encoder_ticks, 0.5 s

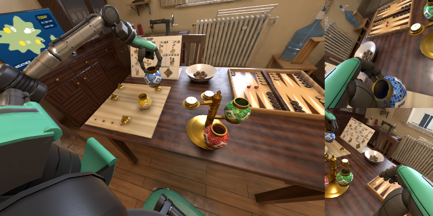R joints 83 64 -39 96 112 -80 -3, 512 -228 346, -10 37 -92, 73 66 19, 96, tips 15 -12 123, 21 106 124, 4 106 125, -13 107 122, -28 104 102. L joints 107 86 -79 102 104 -71 -16, 500 383 250, -1 0 -100, -85 53 1, 41, tips 15 -16 124, 24 -72 125, 6 -72 125, -10 -42 56, -22 -42 51. Torso joints 189. Base. Head 35 37. Camera 154 51 475, 52 46 -72, 57 -81 -11
2988,2777,1606,3145,3321,1132,2011,96,15,-12,123,21,106,124,4,106,125,-13,107,122,-28,104,102,3265,3032,1150,3209,3233,1237,1869,41,15,-16,124,24,-72,125,6,-72,125,-10,-42,56,-22,-42,51,189,0,0,2048,2452,2470

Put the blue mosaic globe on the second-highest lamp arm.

2985,2776,1611,3145,3320,1131,2011,96,15,-12,123,21,106,124,4,106,125,-13,107,122,-28,104,102,3361,2879,1092,3291,3115,1243,2195,26,16,-42,118,22,-59,122,5,-60,121,-11,-42,56,-21,-42,51,189,0,0,2048,2451,2470
